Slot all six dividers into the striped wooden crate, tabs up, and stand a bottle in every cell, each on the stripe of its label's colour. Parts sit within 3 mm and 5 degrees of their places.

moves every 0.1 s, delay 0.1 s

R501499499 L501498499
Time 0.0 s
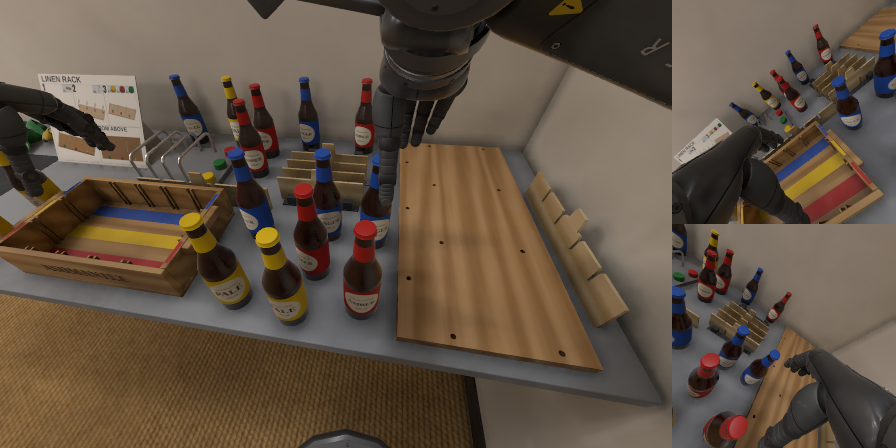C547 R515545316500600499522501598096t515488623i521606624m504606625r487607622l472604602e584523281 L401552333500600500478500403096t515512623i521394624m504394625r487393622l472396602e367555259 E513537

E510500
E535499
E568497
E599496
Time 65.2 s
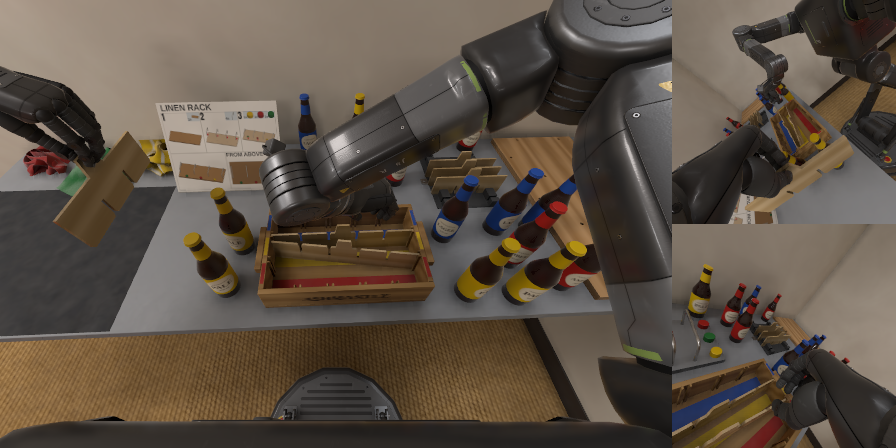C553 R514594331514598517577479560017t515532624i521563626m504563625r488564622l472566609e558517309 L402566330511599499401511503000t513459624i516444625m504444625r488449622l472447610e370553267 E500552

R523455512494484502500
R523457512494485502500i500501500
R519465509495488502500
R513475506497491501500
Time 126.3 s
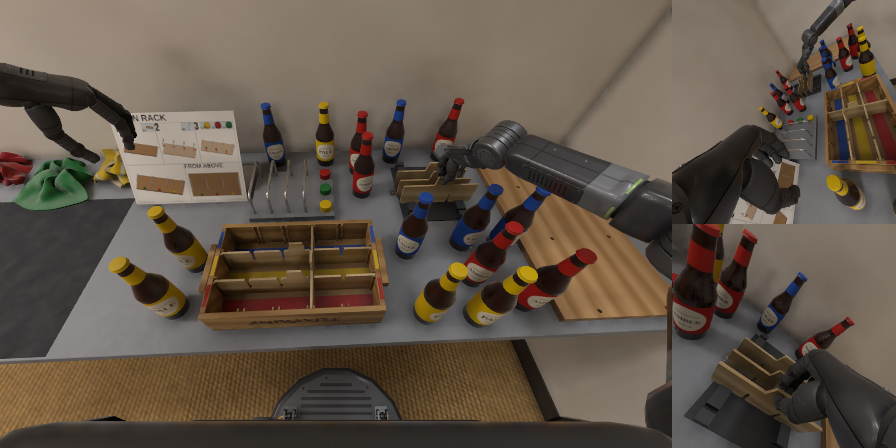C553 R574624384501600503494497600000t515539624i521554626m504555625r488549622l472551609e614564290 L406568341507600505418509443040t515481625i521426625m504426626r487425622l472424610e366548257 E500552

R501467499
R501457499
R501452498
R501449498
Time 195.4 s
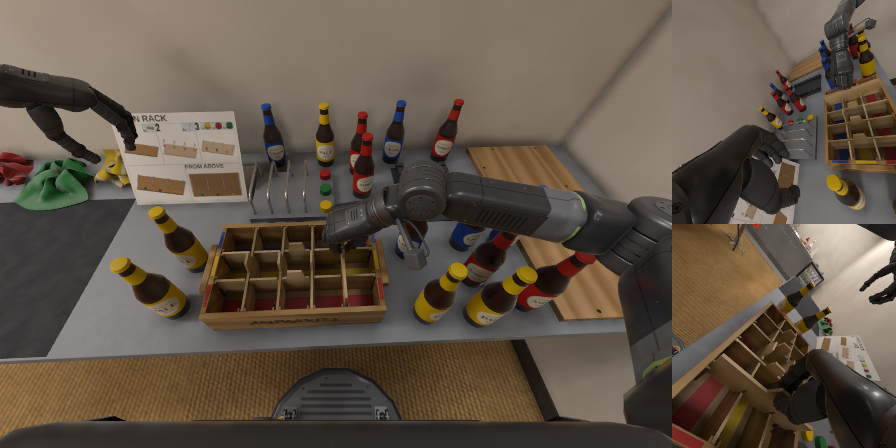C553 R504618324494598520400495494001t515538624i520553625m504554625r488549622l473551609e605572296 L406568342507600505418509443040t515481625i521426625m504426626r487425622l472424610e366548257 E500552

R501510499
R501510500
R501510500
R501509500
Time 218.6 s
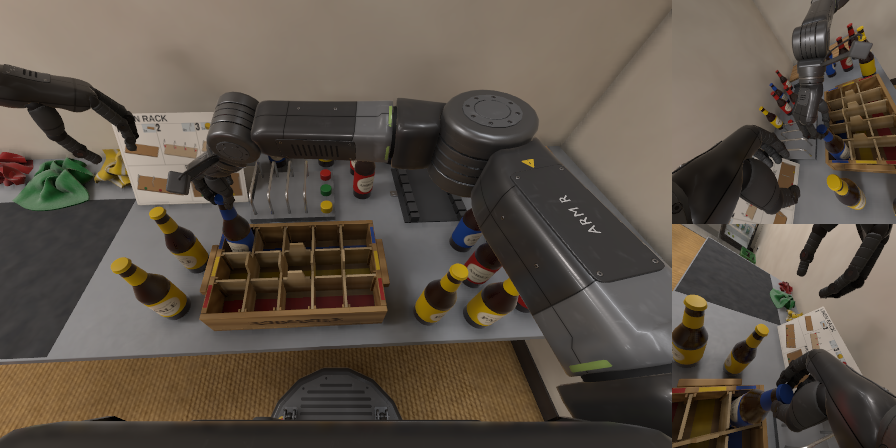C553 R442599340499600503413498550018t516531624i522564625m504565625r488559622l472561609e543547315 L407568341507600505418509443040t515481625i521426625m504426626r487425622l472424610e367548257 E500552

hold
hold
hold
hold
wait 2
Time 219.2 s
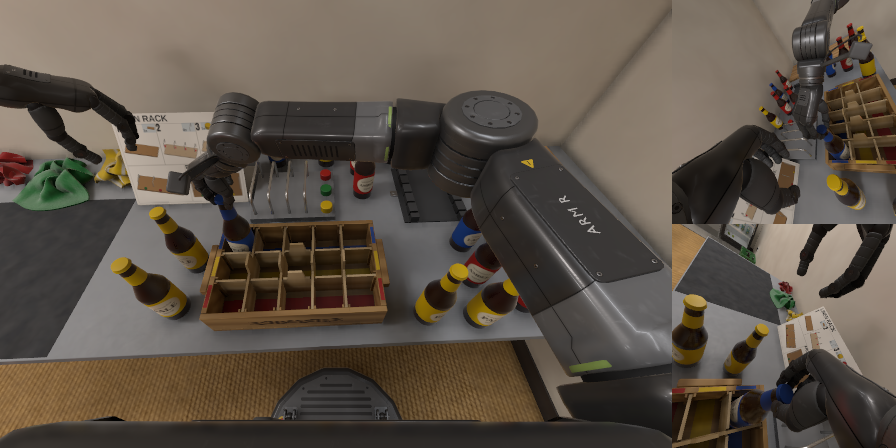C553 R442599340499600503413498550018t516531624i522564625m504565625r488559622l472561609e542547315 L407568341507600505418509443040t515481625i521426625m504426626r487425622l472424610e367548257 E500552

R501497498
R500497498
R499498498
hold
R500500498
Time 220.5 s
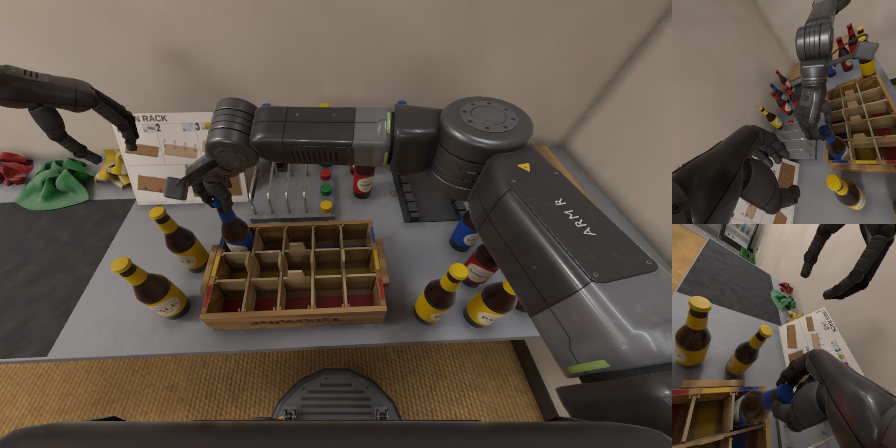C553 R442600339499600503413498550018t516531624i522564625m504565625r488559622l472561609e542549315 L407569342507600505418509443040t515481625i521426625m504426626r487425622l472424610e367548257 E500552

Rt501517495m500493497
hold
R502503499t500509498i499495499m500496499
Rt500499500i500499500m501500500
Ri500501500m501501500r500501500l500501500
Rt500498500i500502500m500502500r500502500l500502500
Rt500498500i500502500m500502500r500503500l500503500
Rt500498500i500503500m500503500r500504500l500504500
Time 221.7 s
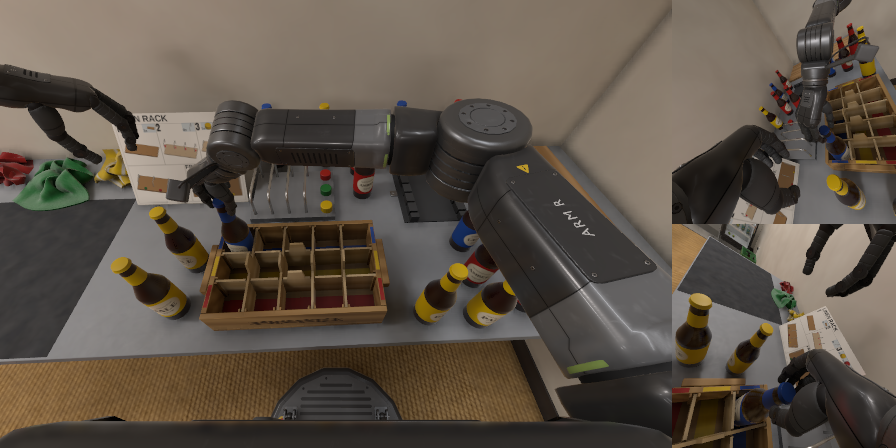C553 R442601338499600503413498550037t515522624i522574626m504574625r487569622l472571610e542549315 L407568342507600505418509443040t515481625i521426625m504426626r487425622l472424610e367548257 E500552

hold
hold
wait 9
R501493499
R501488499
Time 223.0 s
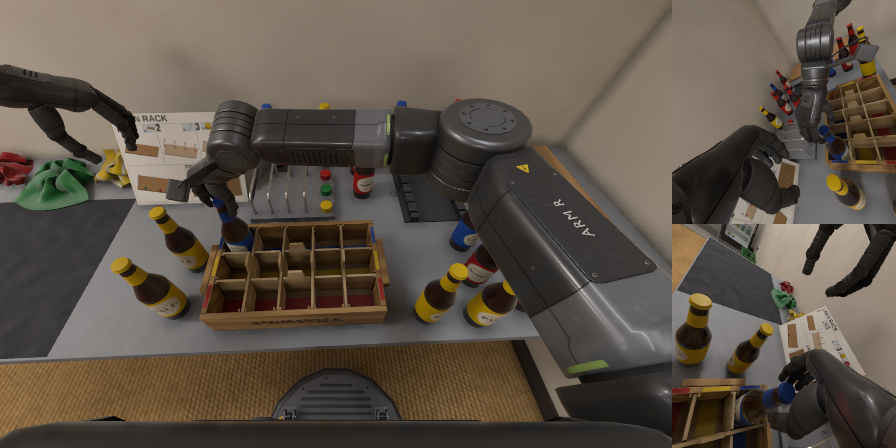C553 R442601339499600503413498550042t515519624i522575626m504575626r487576622l473577610e542549315 L407568342507600505418509443040t515481625i521426625m504426626r487425622l472424610e367548257 E500552

R501481498
R501477498
R502474498
R505474498
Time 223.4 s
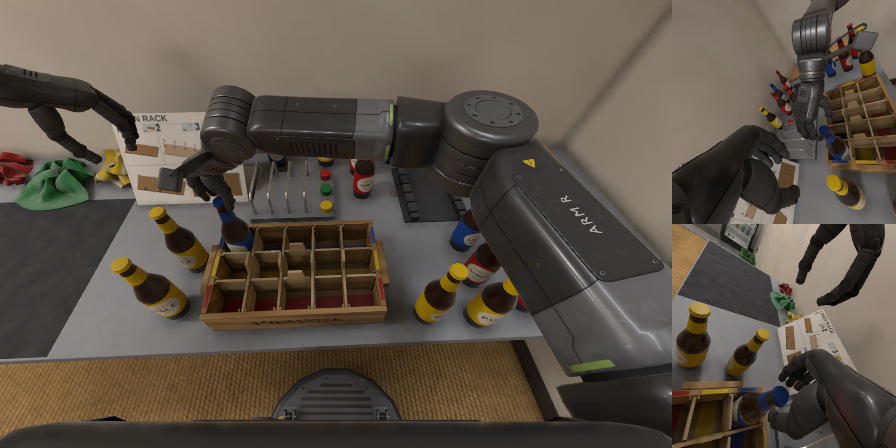C553 R442595338499600503413498550042t515519624i522575626m504575626r487576622l473577610e542547315 L407568342507600505418509443040t515481625i521426625m504426626r487425622l472424610e367548257 E500552

R514475495500499500500
R525477492500497500500
R538485487499496500500e536491503
R548492485499495499500 Le500498499
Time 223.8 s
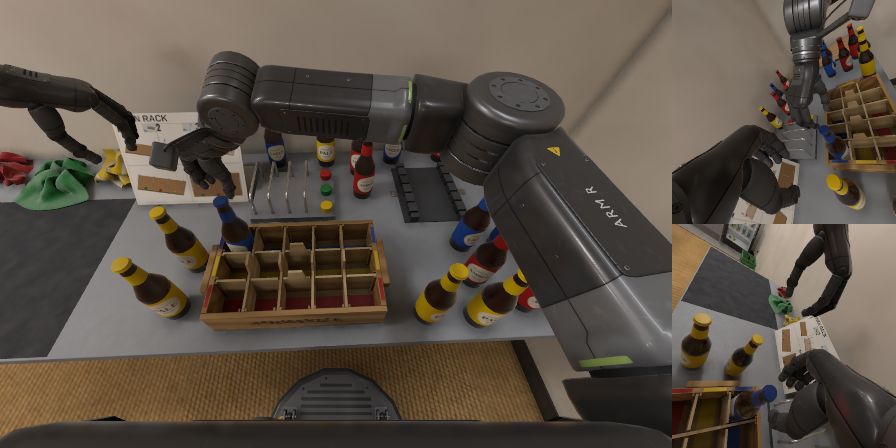C553 R447586337499600503412498548042t515519624i522575626m504575626r487576622l473577610e548542315 L407568342507600505418509443040t515481625i521426625m504426626r487425622l472424610e367548257 E500552

R553497483499494499500
R553496483499494499500
R552499482499494499500
R552498483499494499500
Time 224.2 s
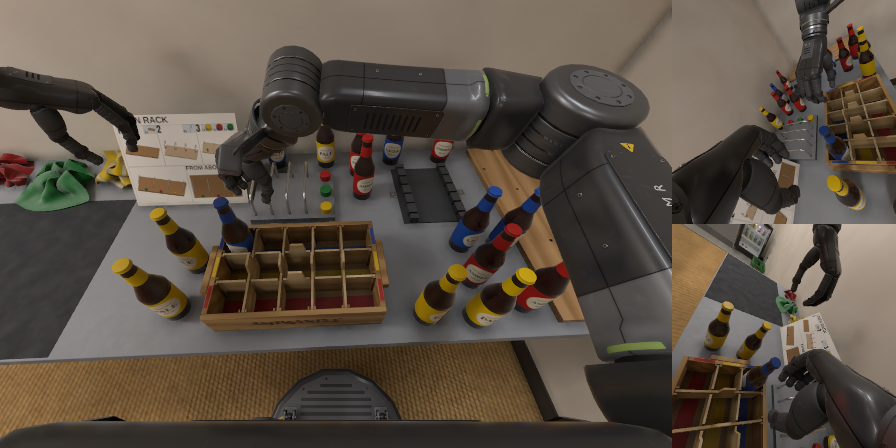C553 R463584332499600503409498542042t515519624i522575626m504575626r487576622l473577610e567541315 L407569342507600505418509443040t515481625i521426625m504426626r487425622l472424610e366548257 E500552

R552499482498493499500
R552499482498493499500
R552499481499494499500
R552499482499494499500e548503477
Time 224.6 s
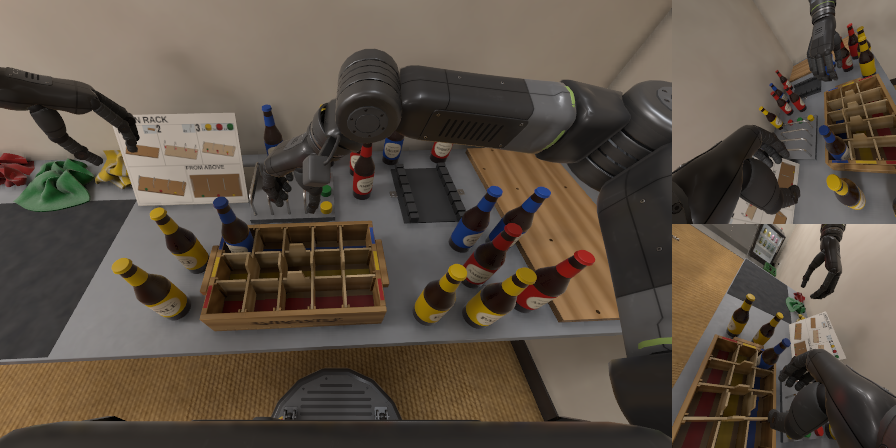C553 R486584324500600501406500534042t515519624i522575626m504575626r487576622l473577610e587543310 L406569342507600505418509443040t515481625i521426625m504426626r487425622l472424610e366548257 E500552

R553500481499494499500
R552500481499494500500t500499500m500501500l500501500
R552500480499495500500
R553500480499495500500
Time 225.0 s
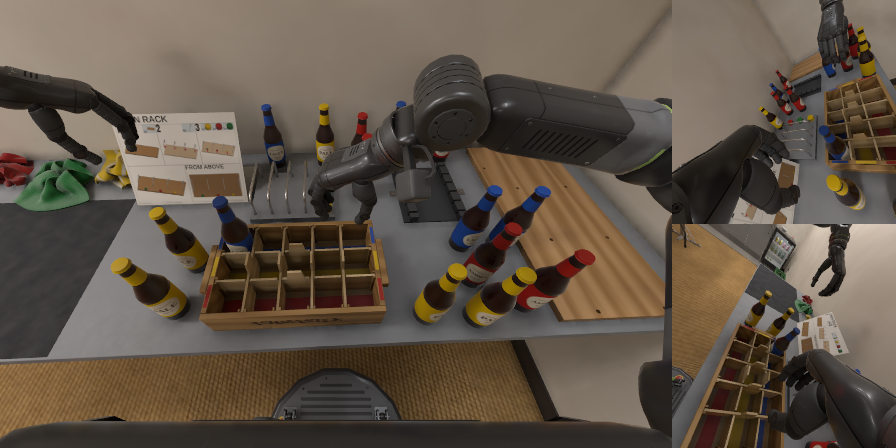C553 R506583317501600501403500526042t515519624i522575626m504575626r487576622l473578610e606545299 L406569342507600505418509443040t515481625i521426625m504426626r487425622l472424610e366548257 E500552

R553500481500494499500e541503457
R552500481500494499500i499501500
R552500482499494500500
R552502482499494500500
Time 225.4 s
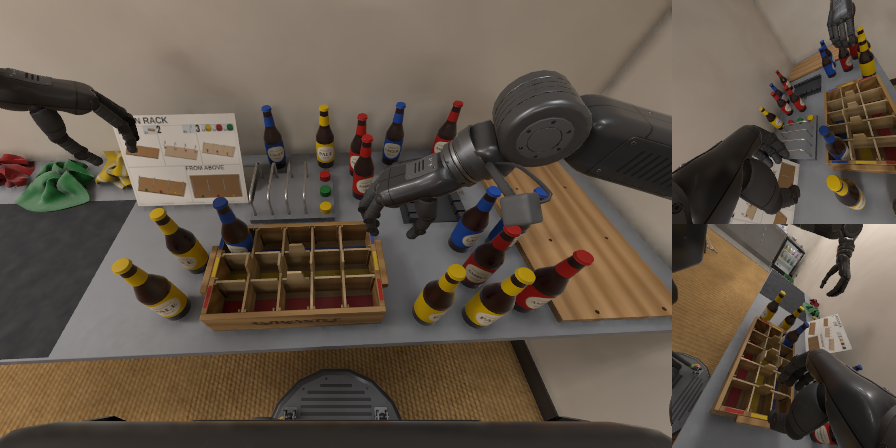C552 R526584310501600502402500519043t515518624i521575626m504576626r487576622l473578610e622548283 L406569342507600505418509443040t515481625i521426625m504426626r487425622l472424610e366548257 E500552

R552503482499494500500
R550504482500494499500
R541509486499496499500
R528515490499497500500
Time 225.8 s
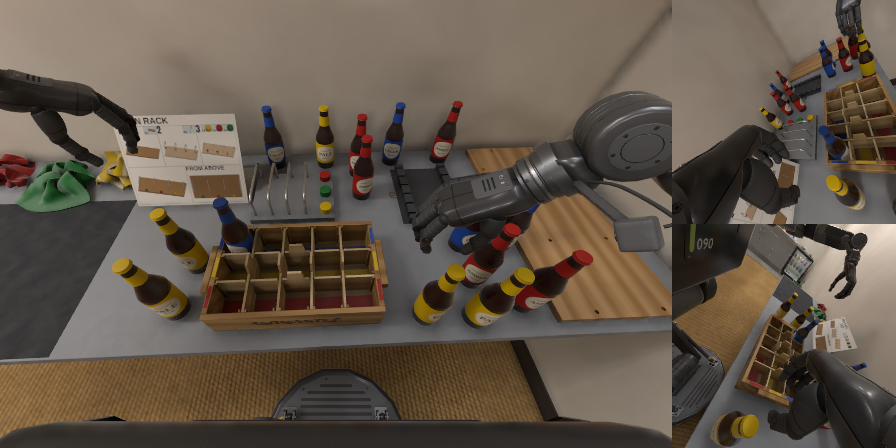C552 R546585303500600501401500511043t515518624i521576626m504576626r487576622l473578610e633550261 L406569342507600505418509443040t515481625i521426625m504426626r487425622l472424610e366548257 E500552

R515520496
R506522499
R502519501
R500513500
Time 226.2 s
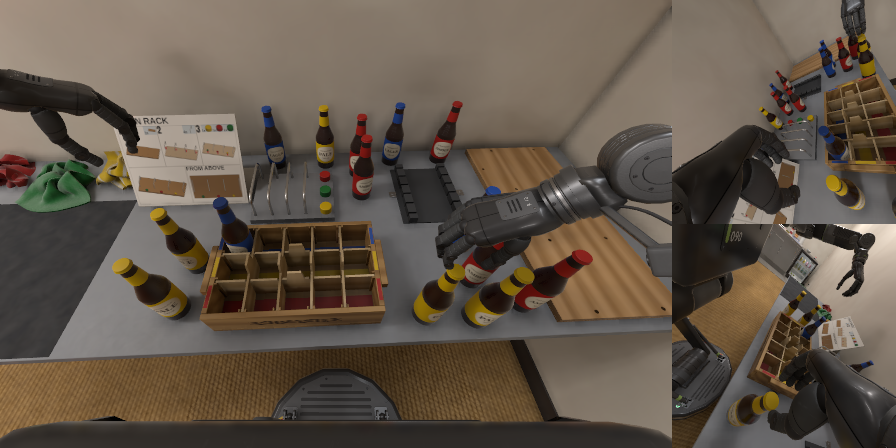C552 R553592301500600501400500509043t515518624i521576626m504576626r487576622l473578610e636552252 L406569342507600505418509443040t515481625i521426625m504426626r487425622l472424610e366548258 E500552

R500506500
hold
R501500500
hold
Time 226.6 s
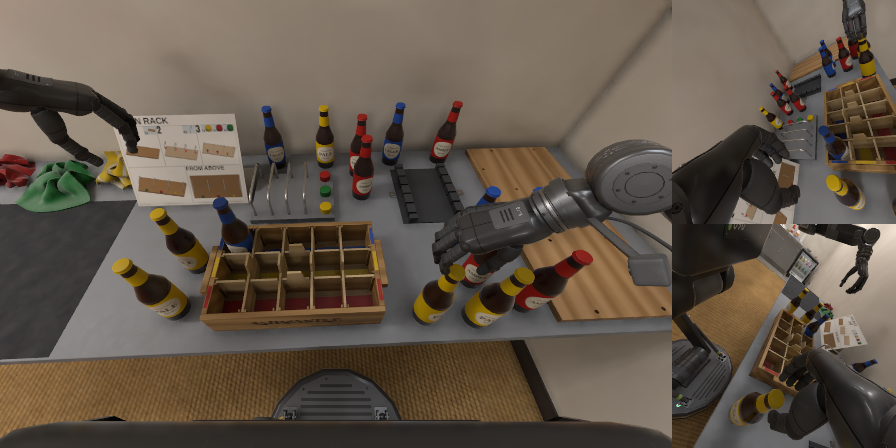C552 R553596301500600501400500509043t515518624i521576626m504576626r487576622l473578610e636552252 L406569342507600505418509443040t515481625i521426625m504426626r487425622l472424610e366548258 E500552

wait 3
R499500501
hold
R500500501
hold
hold
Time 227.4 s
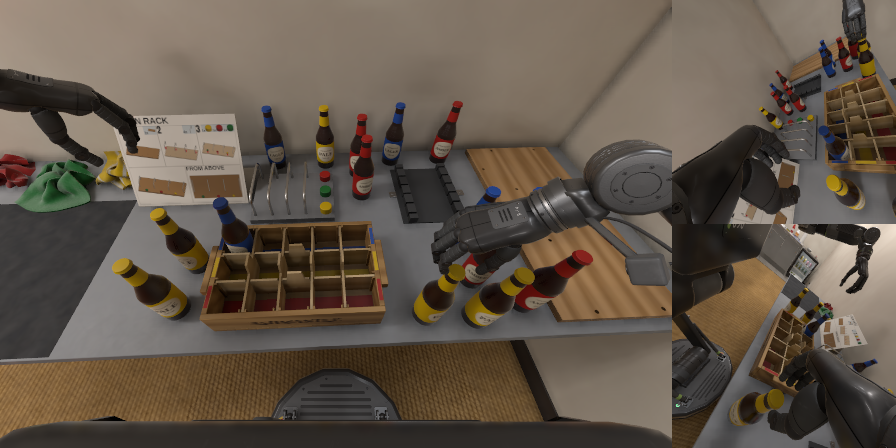C552 R553596301500600501400500509043t515518624i521576626m504576626r487576622l473578610e636552252 L406569342507600505418509443040t515481625i521426625m504426626r487425622l472424610e366548257 E500552

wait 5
R500502500
R500505501
R501509501
R502511501
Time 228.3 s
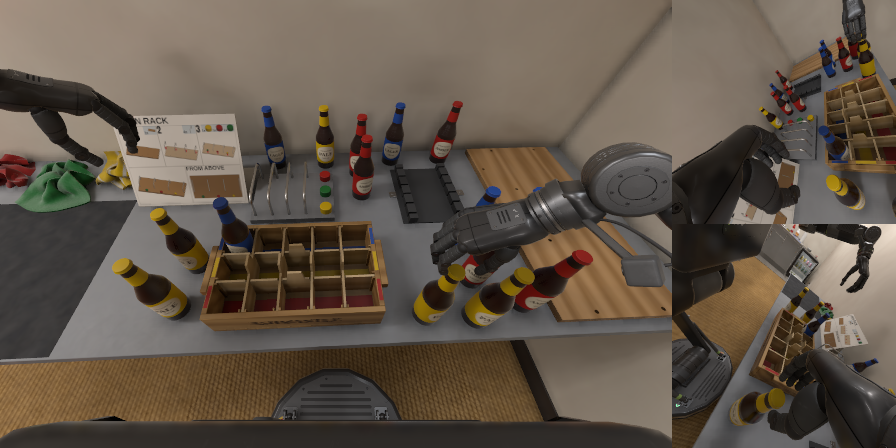C552 R553598301501600501400500509043t515518624i521576626m504576626r487576622l473578610e636553252 L406569342507600505418509443040t515481625i521426625m504426626r487425622l472424610e366548258 E500552

R502512501
R502512501
R501510501
R500506500
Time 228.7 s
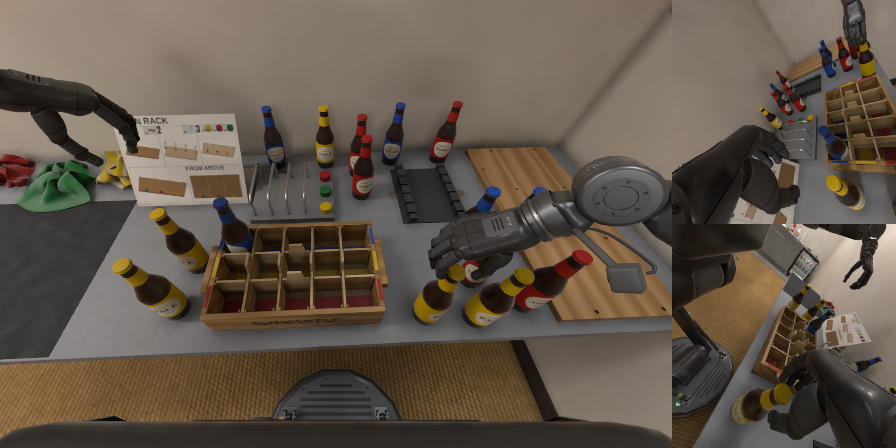C552 R554602302501600500400500509043t515518624i521576626m504576626r487576622l473578610e636554252 L406569342507600505418509443040t515481625i521426625m504426626r487425622l472424610e366548257 E500552

R500503500
hold
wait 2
Rt500501500i500499500m500499500r500497500l500497500
R501499500t500506499i500496499m500498499
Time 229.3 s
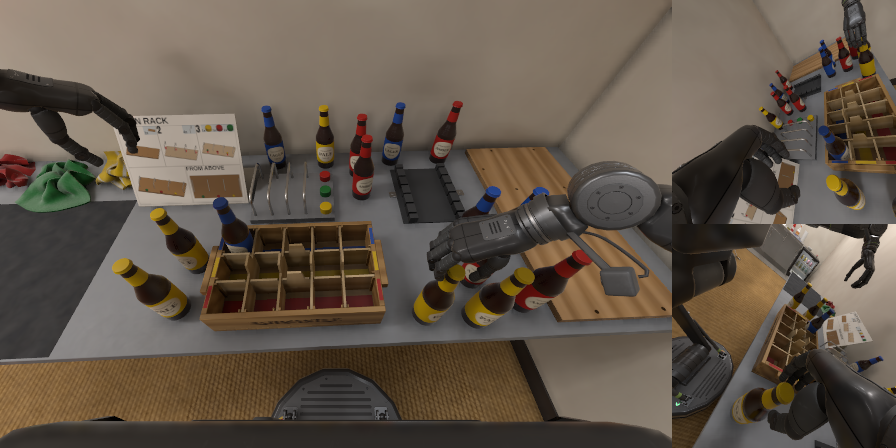C552 R554604302500600501400500509043t515518624i521576626m504576626r487576622l473578610e636554252 L406569342507600505418509443040t515481625i521426625m504426626r487425622l472424610e366548257 E500552

Rt500502500i500497500m500497500l500500499
Rt500503500m500498500l500499500
Rt500508499i500496499m500497499l500499500
Rt500501500i500499500m500499500
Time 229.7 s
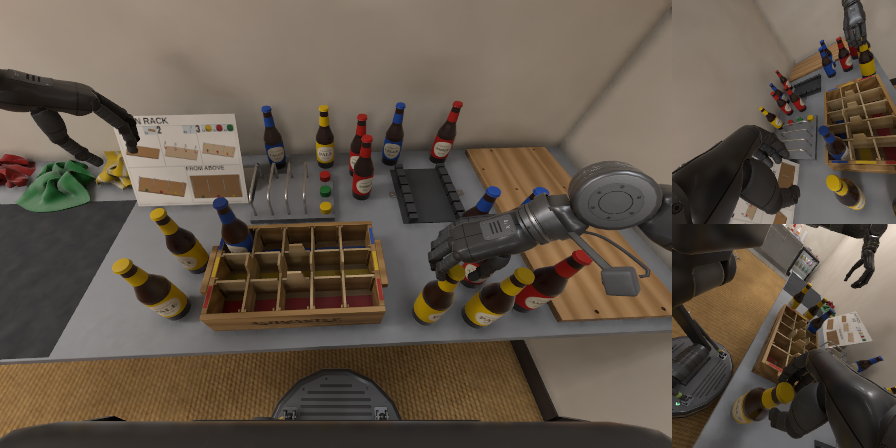C552 R554604302500600501400500509037t515521624i521573625m504573625r488574622l473576609e636554252 L406569342507600505418509443040t515481625i521426625m504426626r487425622l472424610e366548257 E500552

Rt500505499i500496499m500498499r500494500l500493500
Rt500501501i500497501m500496501l500496500
Rr500494500l500496500
Rt500501501i500497501m500496501r500494500l500495500
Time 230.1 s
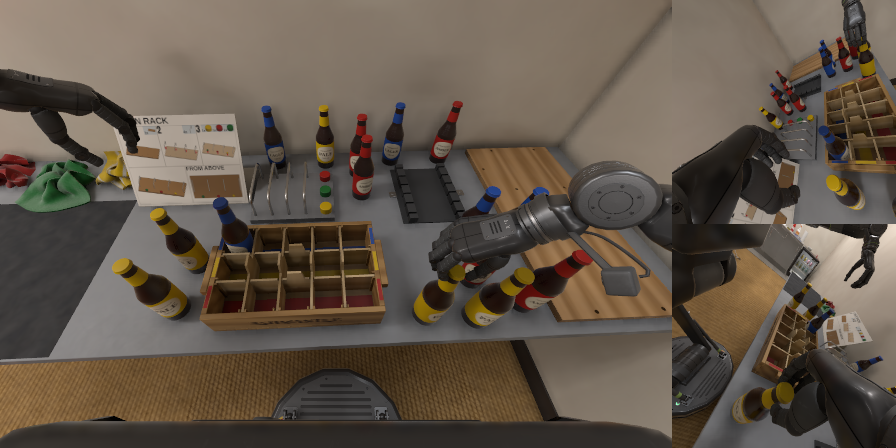C552 R554604302500600501400500509028t515526624i521569625m504570625r488568622l473571609e636554252 L406569342507600505418509443040t515481625i521426625m504426626r487425622l472424610e366548257 E500552

Rt500503500m500494500r500494500
Rt500504500i500499500m500494500r500494500l500495500
Rt500504500m500499499r500494500l500494500
Rt499500500i500498499m500498499r500497500
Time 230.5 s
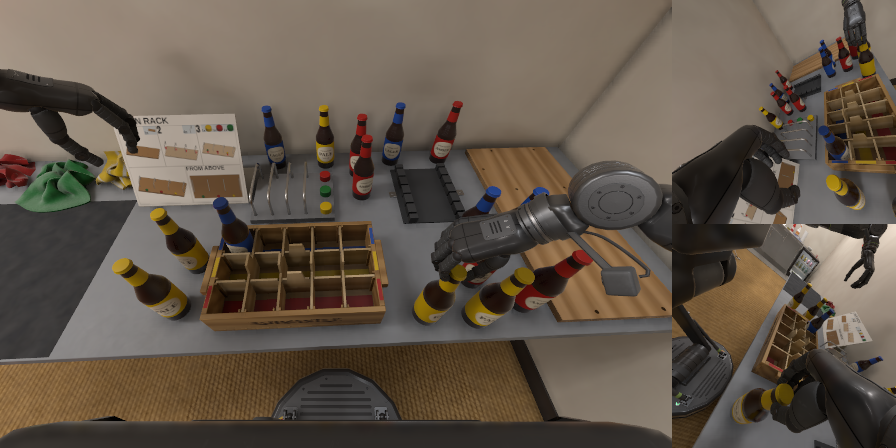C552 R554604302500600501400500509023t515528624i521567626m504565626r488561622l472565609e636554252 L406569342507600505418509443040t515481625i521426625m504426626r487425622l472424610e366548258 E500552

Rt500506498i500494498m500496498
Rt501511496i500491498m500493498
Ri500493499m500495499
Rt501510497
hold
Rm500495498
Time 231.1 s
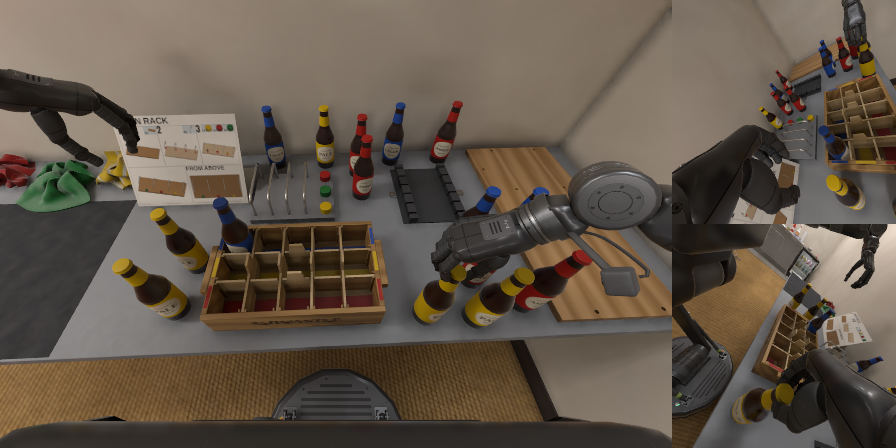C552 R554604302500600501400500509020t515530624i521565626m504565626r487559622l472561609e636554252 L406569342507600505418509443040t515481625i521426625m504426626r487425622l472424610e366548257 E500552

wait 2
R501496501
R501492501
R501486500t500511497i500493498
R500479499t501512497i500492498
R500471499t501514496m501495498
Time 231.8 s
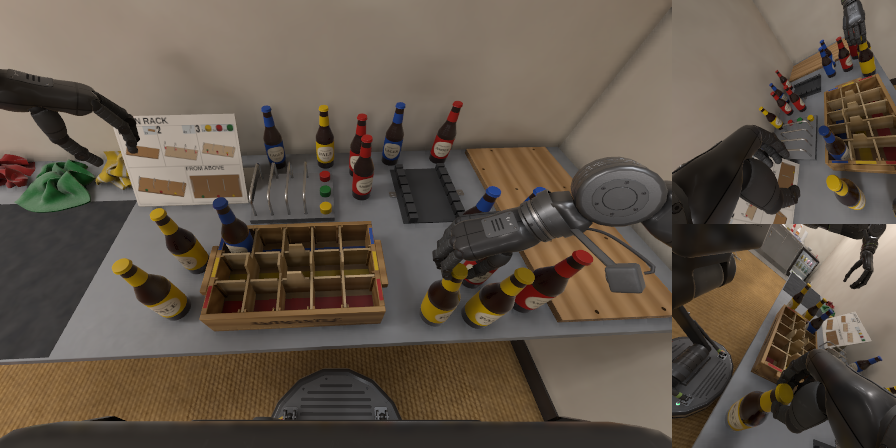C552 R554602302500600500400500509019t516530624i521565626m504564625r487559622l472561609e636554252 L406569342507600505418509443040t515481625i521426625m504426626r487425622l472424610e366548257 E500552

R500464500t501515496i499491497
R500461500t501516495i499490497m501493498r500499500l500499500
R500462500
R499463501
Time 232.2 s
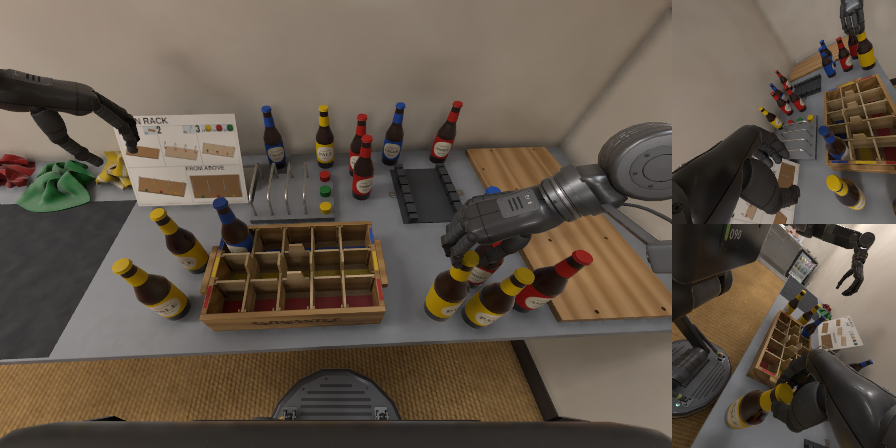C552 R554590302500600501400500509019t516531624i521565626m504564625r488559622l472561609e636552253 L406569342507600505418509443040t515481625i521426625m504426626r487425622l472424610e366548257 E500552

R498463501
R492465503e495490518 Le499500500
R484468505
R473477509500499499500
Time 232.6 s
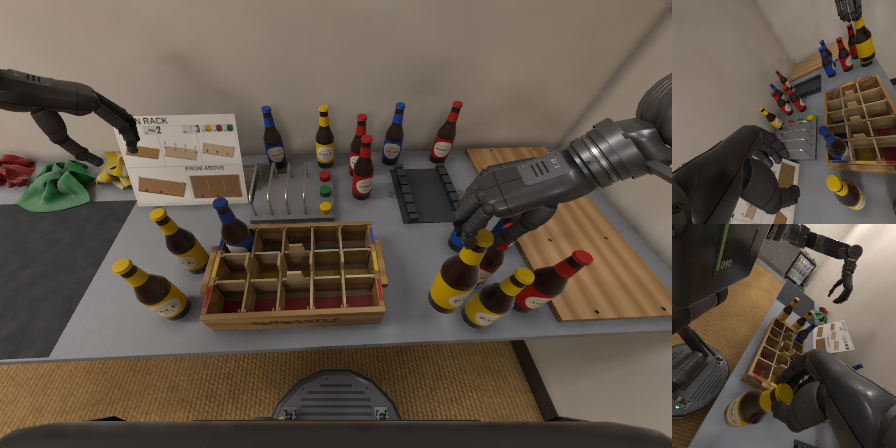C552 R553576302500600501400500509019t516531624i521565626m504564626r488558622l472560609e635549257 L406569342507600505418509443040t515481625i521426625m504426626r487425622l472424610e365548257 E500552

R464486513e482491543 Le499500500
R459493515500499500500
R458496516
R458497516500499501500e473493541
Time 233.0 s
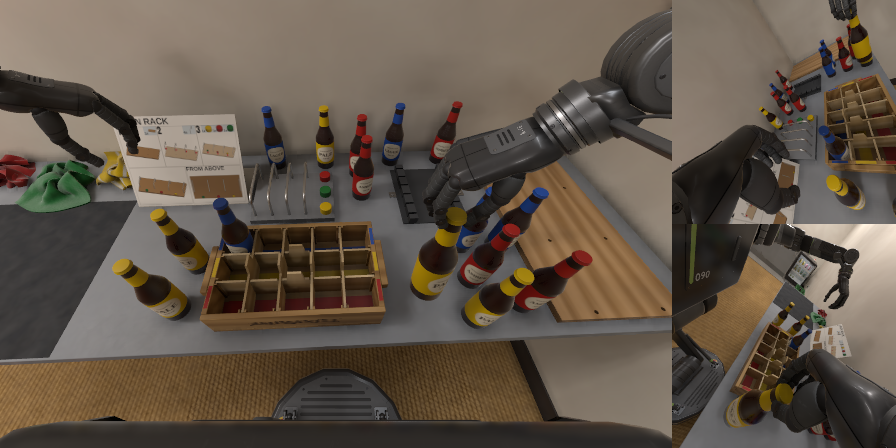C552 R540570307501600500400501508019t516531624i521565626m504564626r488558622l472560609e628546273 L406570342507600505418509443040t515481625i521426625m504426626r487425622l472424610e366548257 E500552

R459497516
R459497515501499500500
R459497514501498500500
R459497514e467492531
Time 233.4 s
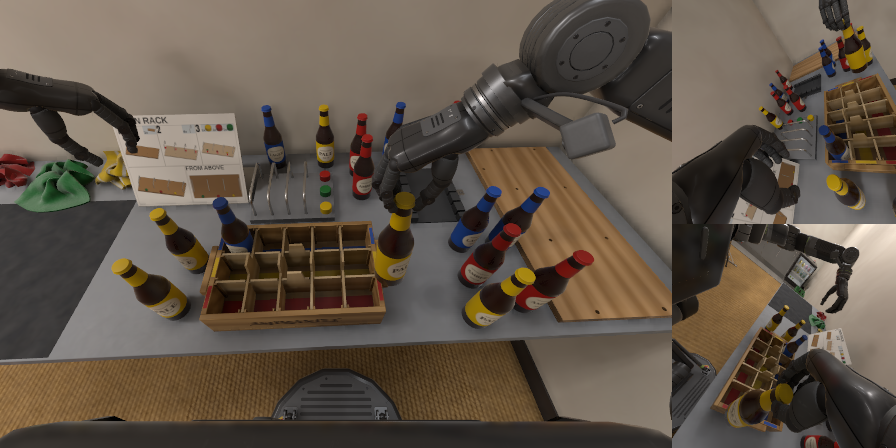C553 R526570312501600500400501507019t516531624i521565626m504564626r488558622l472560609e617543289 L406569342507600505418509443040t515481625i521426625m504426626r487425622l472424610e366548257 E500552

R459497515
R459496515
R461496514501499501500
R467500511
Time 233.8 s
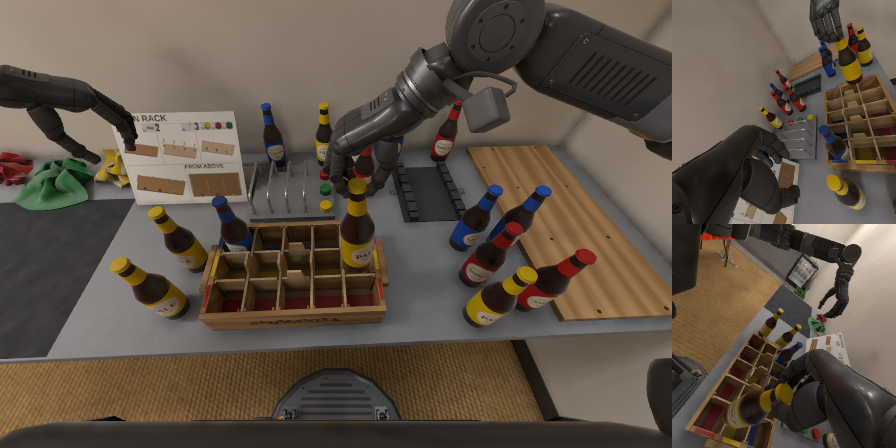C553 R507568319501600500400501505019t516531624i521565626m504564626r488558622l472560609e603539300 L406568342507600505418509443040t515481625i521426625m504426626r487425622l472424610e366548257 E500552

R476504508500499500500e477498513
R488508504
R496509501
R501508499
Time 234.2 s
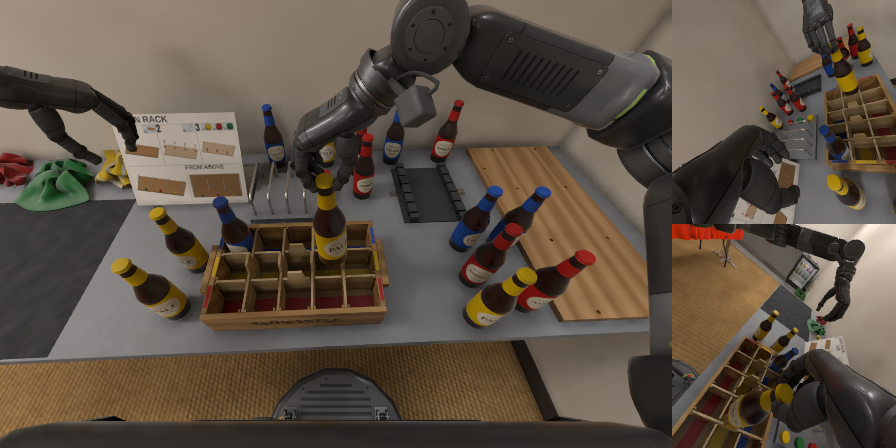C553 R497570323501600500400501503019t516531624i521565626m504564626r488558622l472560609e594539306 L406569342507600505418509443040t515481625i521426625m504426626r487425622l472424610e366548257 E500552

R501504498
hold
hold
R501498499
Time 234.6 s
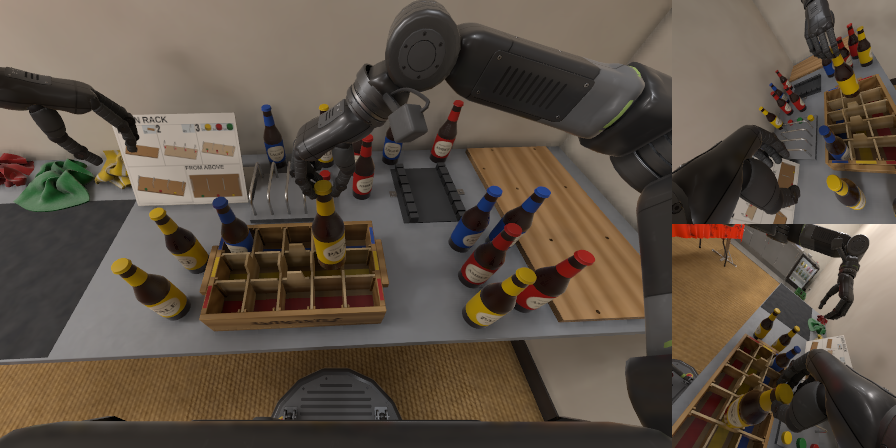C553 R496574323501600500400501503019t516531624i521565626m504564626r488558622l472560609e594541306 L406569342507600505418509443040t515481625i521426625m504426626r487425622l472424610e366548257 E500552

hold
hold
hold
hold
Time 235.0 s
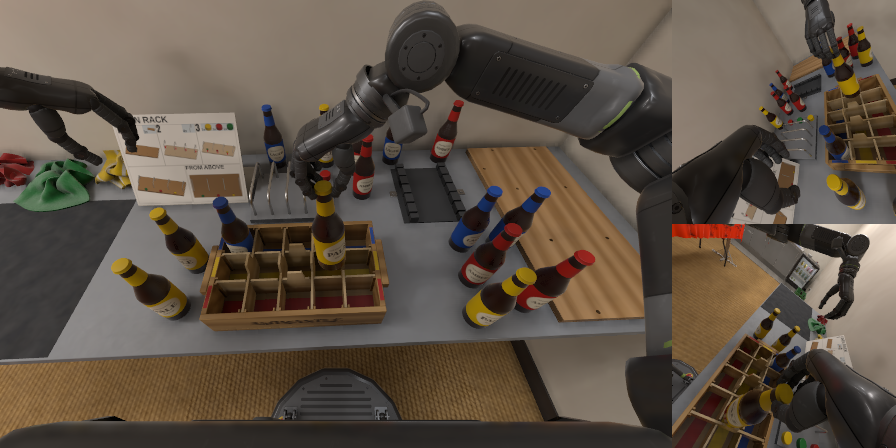C553 R496574323501600500400501503019t516531624i521565626m504564626r488558622l472560609e594541306 L406569342507600505418509443040t515481625i521426625m504426626r487425622l472424610e366548257 E500552

R502496498
R502496497
hold
hold
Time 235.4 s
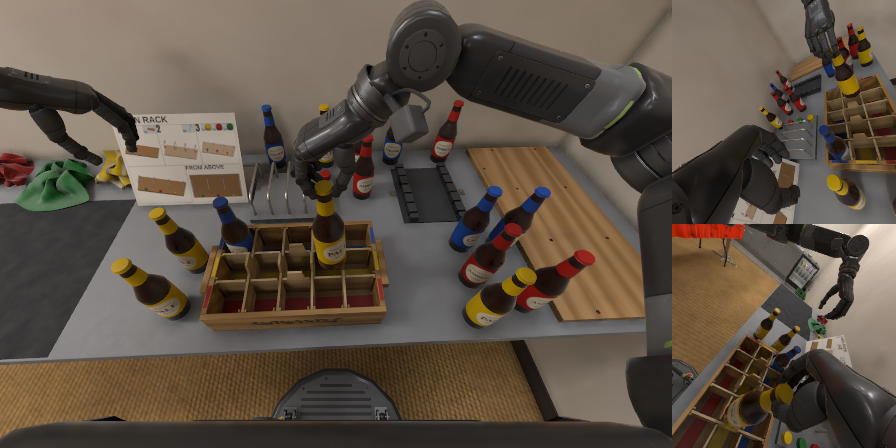C553 R496574323501600500400501503019t516531624i521565626m504564626r488558622l472560609e594541306 L406569342507600505418509443040t515481625i521426625m504426626r487425622l472424610e366548257 E500552

hold
Rt500515496
hold
hold
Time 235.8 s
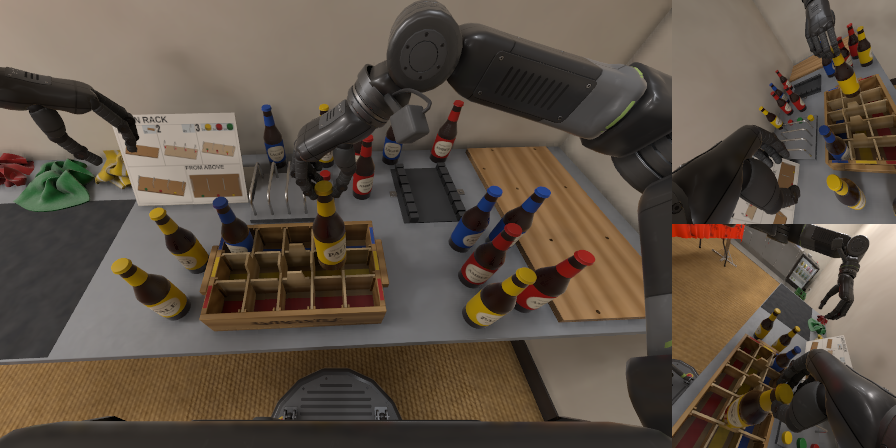C553 R496574323501600500400501503019t516531624i521565626m504564626r488558622l472560609e594541306 L406569342507600505418509443040t515481625i521426625m504426626r487425622l472424610e366548257 E500552

hold
hold
R501498499501500501500
hold
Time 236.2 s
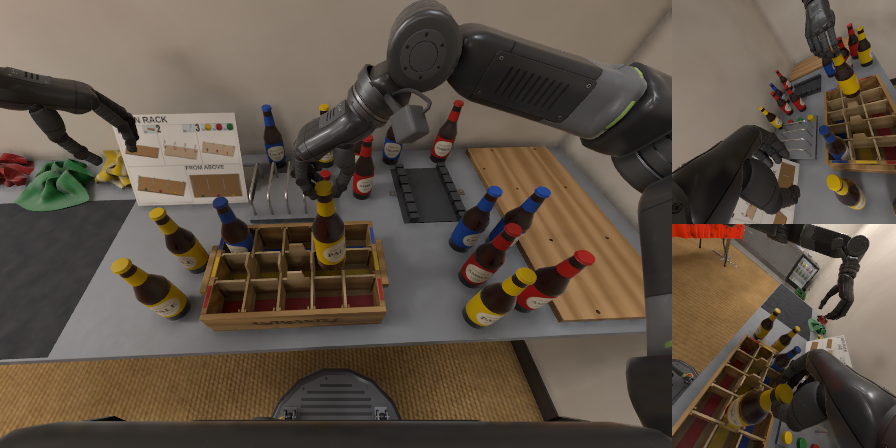C553 R496574323501600500400501503019t516531624i521565626m504564626r488558622l472560609e594541306 L406569342507600505418509443040t515481625i521426625m504426626r487425622l472424610e366548257 E500552

R501497499501500502500
R502497499502500502500
R502497499502500503500
R502498499502500503500
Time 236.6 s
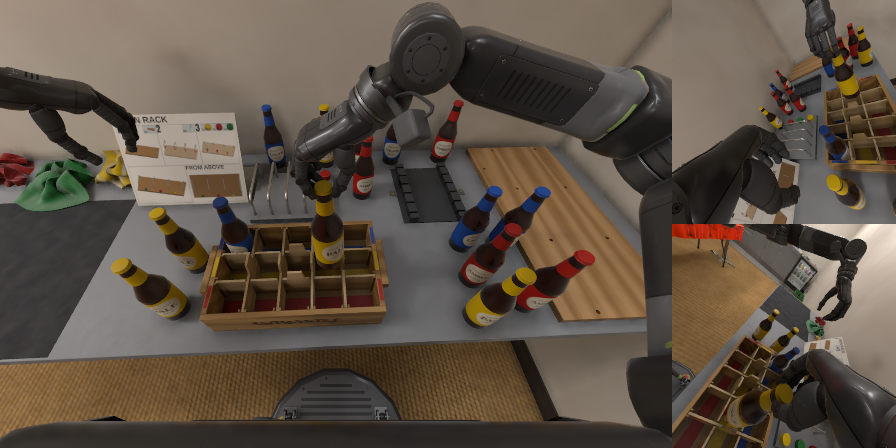C553 R496574323499600502400499503019t516531624i521565626m504564626r488558622l472560609e595542306 L406569342507600505418509443040t515481625i521426625m504426626r487425622l472424610e366548257 E500552

hold
R501498499501500501500
R501497499
hold
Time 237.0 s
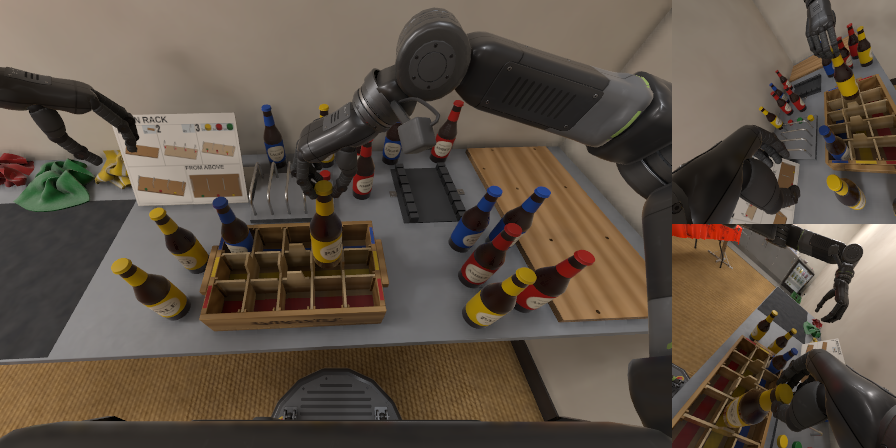C553 R496574323496600504400496503019t515531624i521565626m504564626r488558622l472560609e596543305 L406569342507600505418509443040t515481625i521426625m504426626r487425622l472424610e366548257 E500552

hold
hold
hold
hold
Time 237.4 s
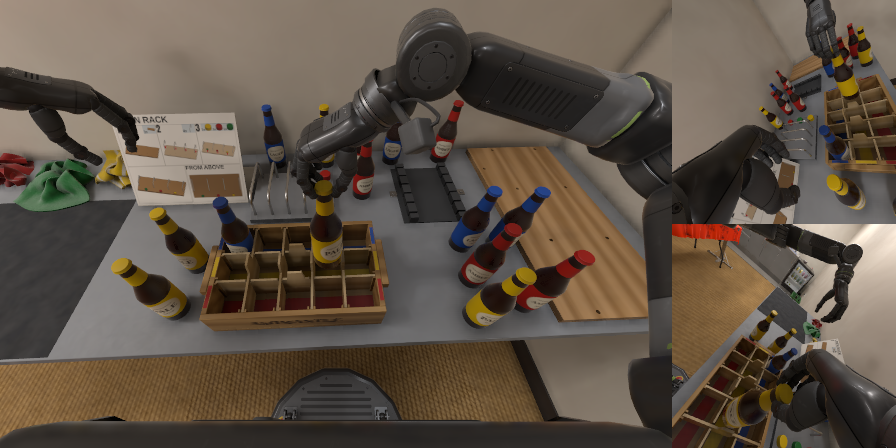C553 R496574323496600504400496503019t515531624i521565626m504564626r488558622l472560609e596543305 L406569342507600505418509443040t515481625i521426625m504426626r487425622l472424610e366548257 E500552

hold
hold
R501498499
R501500499
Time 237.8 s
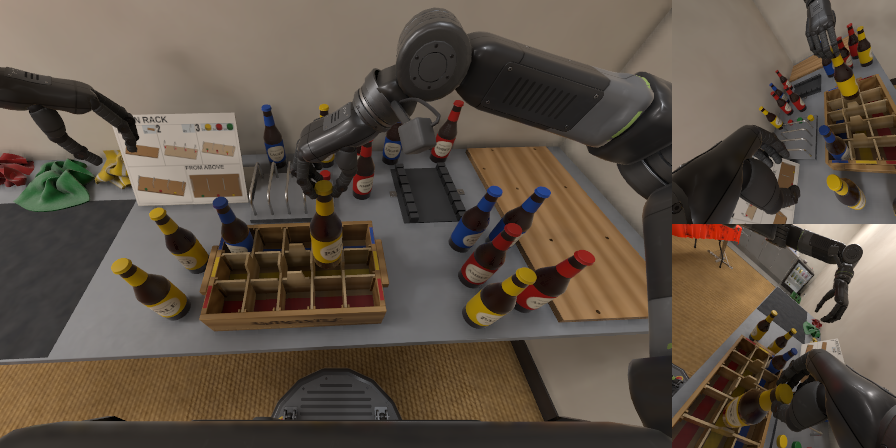C553 R496574323496600504400496503019t515531624i521565626m504564626r488558622l472560609e596543305 L406569342507600505418509443040t515481625i521426625m504426626r487425622l472424610e366548257 E500552

R501501500
R501502500
R501502500
R501503500
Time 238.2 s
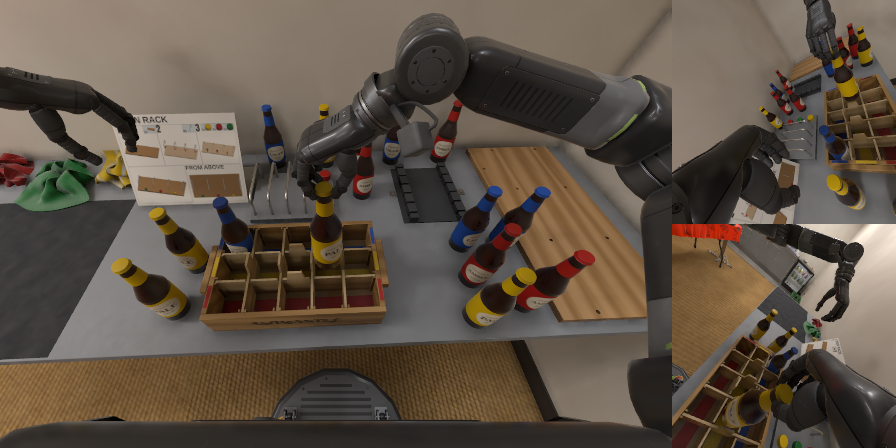C553 R496576324496600504400496503019t515531624i521565626m504564626r488558622l472560609e596543305 L406569342507600505418509443040t515481625i521426625m504426626r487425622l472424610e366548257 E500552

R501503500
R501504500
R501505499
R501505499
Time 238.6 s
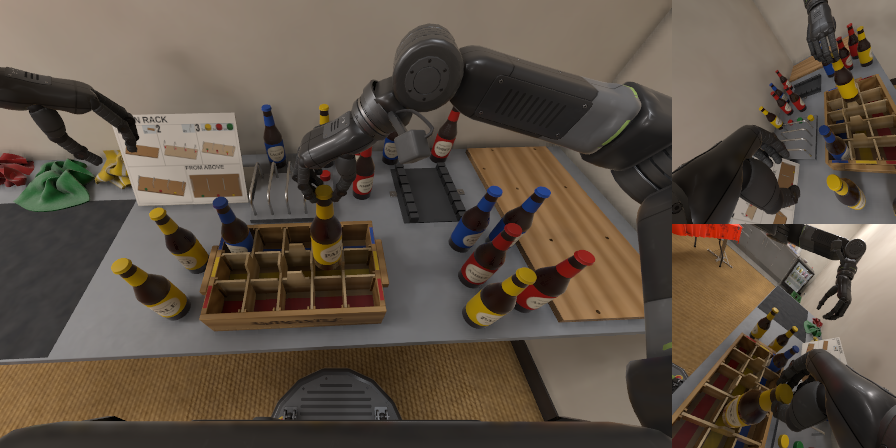C553 R496578324496600504400496503019t515531624i521565626m504564626r488558622l472560609e596545305 L406569342507600505418509443040t515481625i521426625m504426626r487425622l472424610e366548257 E500552

R501506499
R501506499e500501500
R501504499
R501501500
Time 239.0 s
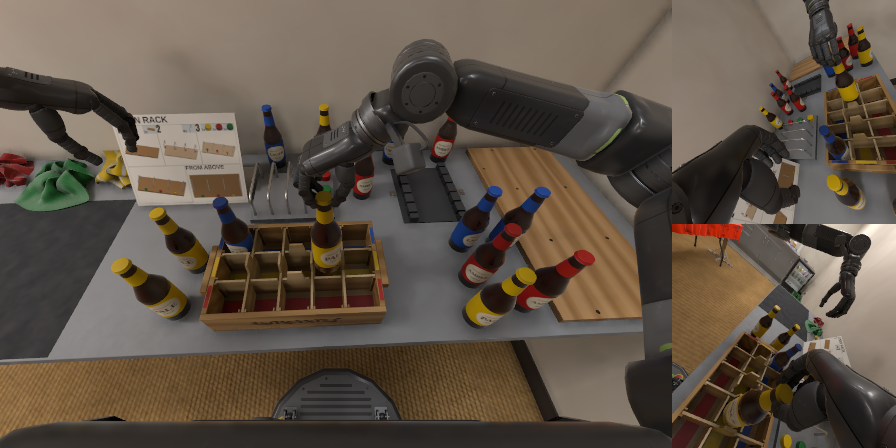C553 R496582324496600504400496503019t515531624i521565626m504564626r488558622l472560609e597546305 L406569342507600505418509443040t515481625i521426625m504426626r487425622l472424610e366548257 E500552

hold
hold
hold
hold
